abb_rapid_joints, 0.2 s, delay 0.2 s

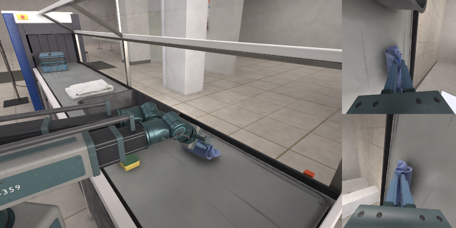R joints 50 46 45 15 -43 -110, 511 -653 95, 61 -44 -66, -53 39 -75, 8. L joints -59 167 168 -23 -46 -58, 576 -567 95, 60 -45 -66, 53 -39 75, 10. Torso joints 514. Camera -139 -611 529, 90 13 -42, 13 -99 -1
T_ROB_R: MoveAbsJ [49.9,45.6,45.2,15.1,-43.0,-110.5], vmax, fine, tool0;
T_ROB_R: g_MoveTo 7.9;
T_ROB_L: MoveAbsJ [-58.7,167.1,167.6,-23.0,-45.7,-58.1], vmax, fine, tool0;
T_ROB_L: g_MoveTo 9.5;
Set_torso [513.7];

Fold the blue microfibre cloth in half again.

T_ROB_R: MoveAbsJ [50.2,42.9,42.4,8.6,-58.6,-106.7], vmax, fine, tool0;
T_ROB_R: g_MoveTo 6.5;
T_ROB_L: MoveAbsJ [-58.9,164.3,164.8,-13.3,-60.0,-63.8], vmax, fine, tool0;
T_ROB_L: g_MoveTo 7.1;
